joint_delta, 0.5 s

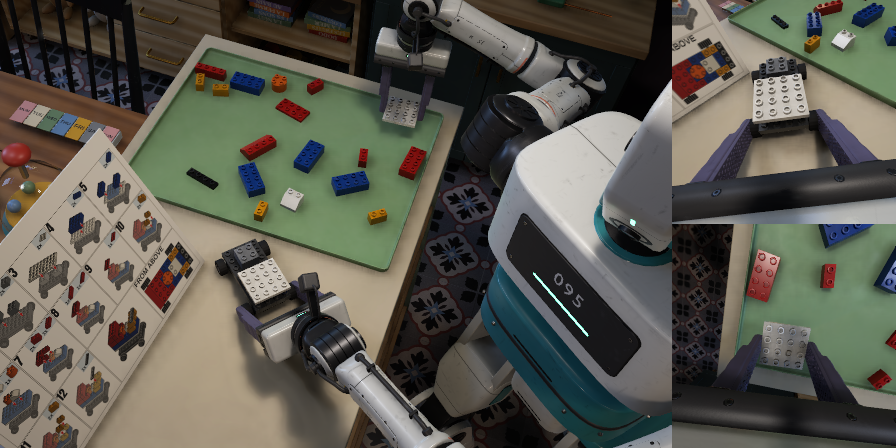R joints -65 15 94 122 -106 111 -92, -41 -560 62, 0 -1 -100, 70 -71 0, 63. L joints 75 -12 -102 72 85 -27 -8, 372 -330 20, -1 -77 -64, -100 1 0, 89. Torso joints 355. Base. Camera 658 230 1110, -34 -48 -81, -85 52 5

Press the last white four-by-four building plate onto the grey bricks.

R534634431612545534646490 L501501501502500499501490 T499 B500500500
